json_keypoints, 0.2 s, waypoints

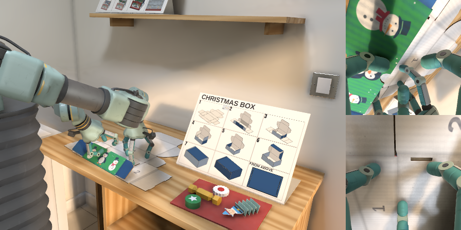R 571 -69 18, -1 1 -100, -87 50 1, 75, tips 0 -45 146, 40 22 147, -41 22 147. L 506 24 56, 64 -1 -77, 40 86 32, 49, tips 0 34 135, 25 -14 131, -29 -17 134. Base. Camera -151 -862 540, 73 61 -31, 65 -76 3
{"right": {"points": [572.3, -69.7, 137.5, 612.4, -92.7, 17.0, 529.9, -45.3, 18.0], "thumb": [0.0, -44.6, 146.5], "index": [40.1, 21.9, 146.7], "middle": [-41.0, 22.0, 146.6]}, "left": {"points": [429.8, 25.0, 148.1, 519.8, 53.8, 66.5, 492.6, -5.5, 44.6], "thumb": [0.0, 34.4, 134.7], "index": [25.3, -14.2, 131.5], "middle": [-29.2, -16.8, 134.4]}, "base": [0.0, 0.0, 0.000]}

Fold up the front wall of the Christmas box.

{"right": {"points": [567.0, -73.5, 123.5, 612.8, -98.8, 3.2, 520.4, -47.0, 3.8], "thumb": [0.0, -43.5, 146.7], "index": [54.1, 30.9, 146.7], "middle": [-38.0, 24.0, 146.6]}, "left": {"points": [433.7, 25.6, 139.8, 526.3, 60.6, 60.6, 494.8, -10.1, 34.6], "thumb": [0.0, 34.4, 134.4], "index": [41.1, -25.0, 141.2], "middle": [-29.4, -16.7, 134.3]}, "base": [0.0, 0.1, 0.000]}
